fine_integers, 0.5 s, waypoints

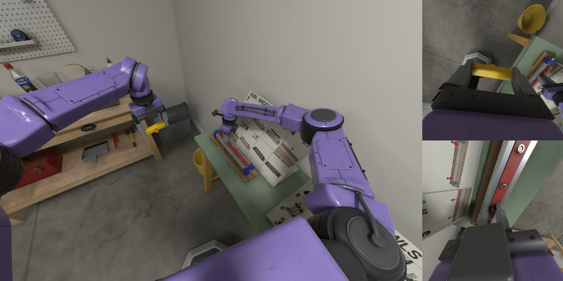R 588 -291 87, 0 0 -100, -66 75 0, 18. L 583 39 286, 0 1 -100, 36 -93 0, 83. Base. Camera 123 -27 689, 61 -22 -76, -35 -94 0
58753,-29096,8685,11006,-29403,48,1835,58305,3914,28630,-30829,-5753,-58,8301,0,0,0

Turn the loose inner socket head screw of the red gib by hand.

58801,-29082,8678,10930,-29436,43,35,58295,3894,28645,-30880,-5762,-47,7336,8,0,-1
